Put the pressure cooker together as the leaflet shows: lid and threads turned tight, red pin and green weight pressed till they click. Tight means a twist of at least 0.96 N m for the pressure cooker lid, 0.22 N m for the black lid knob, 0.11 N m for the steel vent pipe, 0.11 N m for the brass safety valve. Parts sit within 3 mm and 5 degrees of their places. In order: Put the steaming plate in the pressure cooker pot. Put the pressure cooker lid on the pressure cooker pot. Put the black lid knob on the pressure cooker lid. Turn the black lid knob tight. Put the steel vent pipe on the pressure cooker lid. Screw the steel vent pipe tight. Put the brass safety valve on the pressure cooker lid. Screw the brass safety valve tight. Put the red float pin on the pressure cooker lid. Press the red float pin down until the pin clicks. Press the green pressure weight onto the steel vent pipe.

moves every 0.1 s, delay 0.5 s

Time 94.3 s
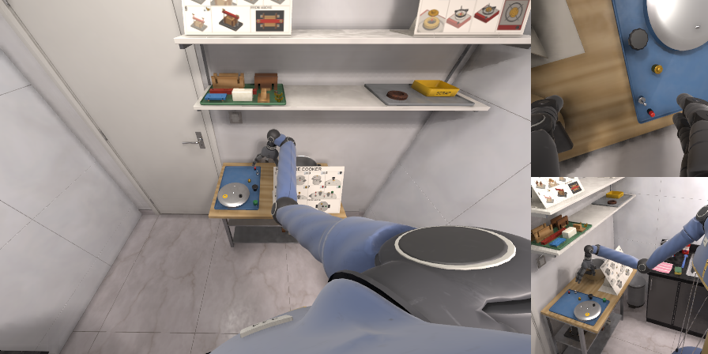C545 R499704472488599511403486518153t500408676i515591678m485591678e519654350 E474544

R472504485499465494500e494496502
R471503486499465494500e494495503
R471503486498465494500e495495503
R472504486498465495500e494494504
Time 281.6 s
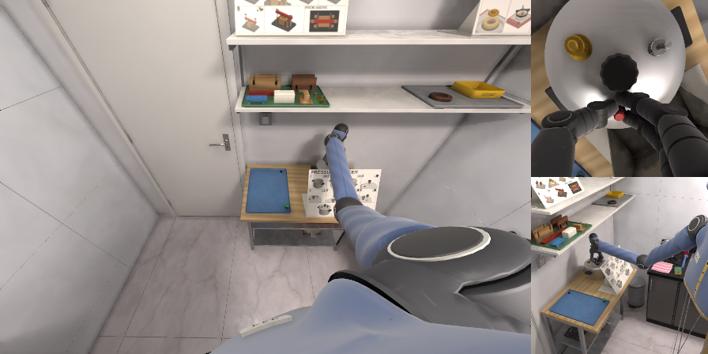C545 R609699470505600496579494440000t500487675i515502675m485514677e583653350 E474544

Rt500497500i500504500m500503500
Rt500496500i500504500m500503500
hold
R500499498t500497500m500502500
R500498498
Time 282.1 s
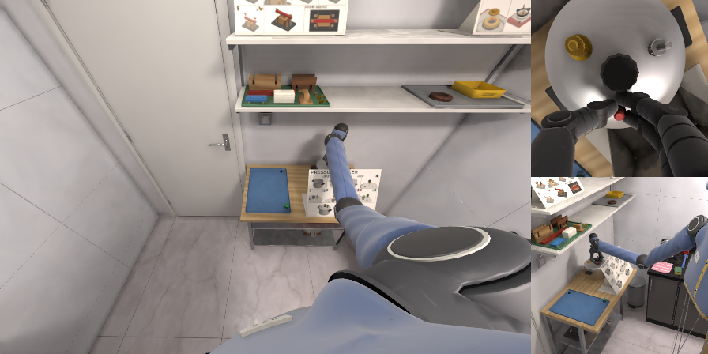C545 R609699469505600496579494440001t500486675i515503675m485516677e583653349 E474544

R500495498t500499500
R500492498t500501500i500503501m500499500
R500492498t500500501i500509502m500498501
Rt500499501i500510503m500499501
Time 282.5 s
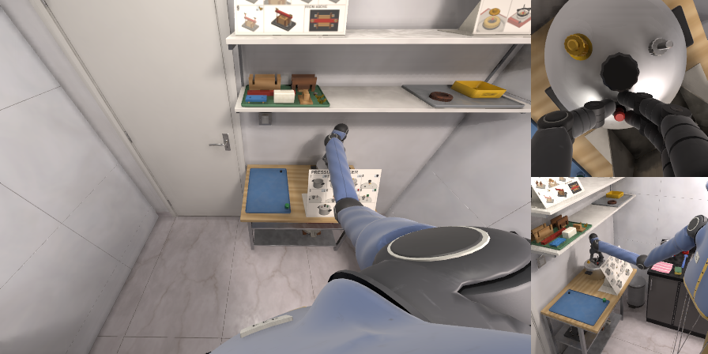C545 R608699469505600496579494440009t500482675i515507675m485519677e583654349 E474544

Ri500508502
Ri500505501
R499498499m500501500
R498498499
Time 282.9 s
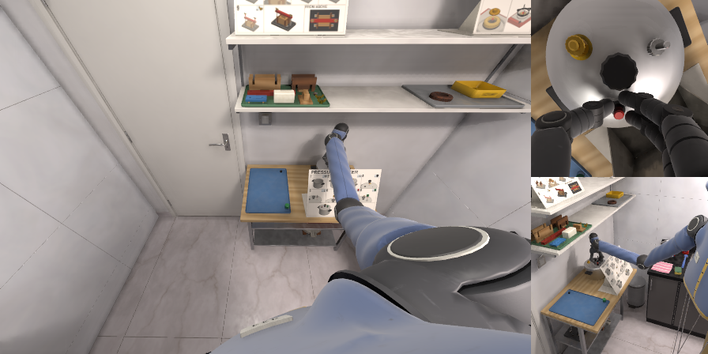C545 R609697469505600496579494439010t500481675i515510675m485519677e584654349 E474544

R497497500501500499500t500503500i500497500m500496500
Rt500504500
hold
Rt500504501i500496501m500501500
Rt500504501
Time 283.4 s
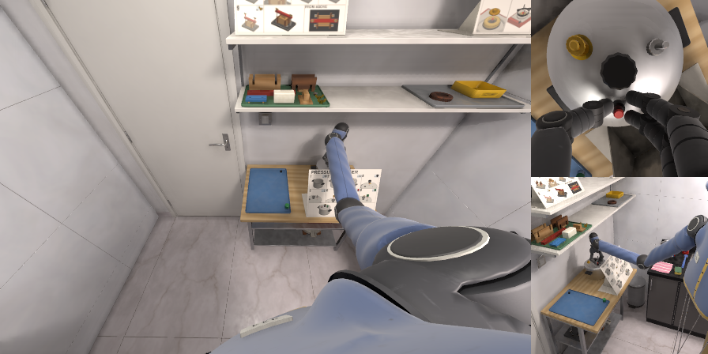C545 R608697469505600496579494440016t500480676i515518677m485519678e584654349 E474544

Rt500504500i500496500
Rt500501500i500494500
Ri500494500
Rt500502499i500500499m500498499
